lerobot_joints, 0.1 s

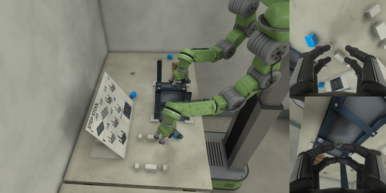R joints -36 -30 70 69 113 139 124, 397 -41 991, 12 -19 -97, 83 55 0, 17, tips 18 -15 131, 18 19 131, -18 5 130, -18 -7 130. L joints 24 -17 54 66 52 -124 -111, 468 326 942, 13 -11 -99, 67 74 0, 37, tips 18 26 146, 18 -27 146, -18 -26 146, -18 27 146. Torso joints 840. Base. Camera 477 947 1874, 9 -70 -71, -99 -9 -4
{"right_j1.pos": -35.6, "right_j2.pos": -30.2, "right_j3.pos": 69.5, "right_j4.pos": 69.2, "right_j5.pos": 112.5, "right_j6.pos": 139.5, "right_j7.pos": 124.1, "right_grip.pos": 14, "right_thumb_x.pos": 18.3, "right_thumb_y.pos": -14.5, "right_thumb_z.pos": 130.9, "right_index_x.pos": 18.4, "right_index_y.pos": 18.8, "right_index_z.pos": 131.0, "right_middle_x.pos": -18.4, "right_middle_y.pos": 5.1, "right_middle_z.pos": 129.7, "right_ring_x.pos": -18.4, "right_ring_y.pos": -6.6, "right_ring_z.pos": 129.6, "left_j1.pos": 23.7, "left_j2.pos": -16.7, "left_j3.pos": 54.1, "left_j4.pos": 66.4, "left_j5.pos": 52.0, "left_j6.pos": -123.5, "left_j7.pos": -110.8, "left_grip.pos": 29, "left_thumb_x.pos": 18.4, "left_thumb_y.pos": 26.5, "left_thumb_z.pos": 146.2, "left_index_x.pos": 18.4, "left_index_y.pos": -26.6, "left_index_z.pos": 146.0, "left_middle_x.pos": -18.4, "left_middle_y.pos": -26.3, "left_middle_z.pos": 146.1, "left_ring_x.pos": -18.4, "left_ring_y.pos": 26.7, "left_ring_z.pos": 146.4, "t1.pos": 839.5, "forward.pos": 0.0, "left.pos": 0.0, "turn_left.pos": 0.0}

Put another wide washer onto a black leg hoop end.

{"right_j1.pos": -43.0, "right_j2.pos": -28.7, "right_j3.pos": 62.2, "right_j4.pos": 72.0, "right_j5.pos": 117.0, "right_j6.pos": 133.0, "right_j7.pos": 128.6, "right_grip.pos": 2, "right_thumb_x.pos": 18.3, "right_thumb_y.pos": -8.2, "right_thumb_z.pos": 127.3, "right_index_x.pos": 18.4, "right_index_y.pos": 8.9, "right_index_z.pos": 126.6, "right_middle_x.pos": -18.4, "right_middle_y.pos": -2.2, "right_middle_z.pos": 125.5, "right_ring_x.pos": -18.4, "right_ring_y.pos": 0.8, "right_ring_z.pos": 125.4, "left_j1.pos": 23.7, "left_j2.pos": -16.6, "left_j3.pos": 54.0, "left_j4.pos": 66.4, "left_j5.pos": 52.0, "left_j6.pos": -123.5, "left_j7.pos": -110.9, "left_grip.pos": 29, "left_thumb_x.pos": 18.4, "left_thumb_y.pos": 25.7, "left_thumb_z.pos": 146.2, "left_index_x.pos": 18.4, "left_index_y.pos": -26.7, "left_index_z.pos": 145.9, "left_middle_x.pos": -18.4, "left_middle_y.pos": -26.4, "left_middle_z.pos": 146.0, "left_ring_x.pos": -18.4, "left_ring_y.pos": 26.8, "left_ring_z.pos": 146.3, "t1.pos": 839.6, "forward.pos": 0.0, "left.pos": 0.1, "turn_left.pos": 0.0}
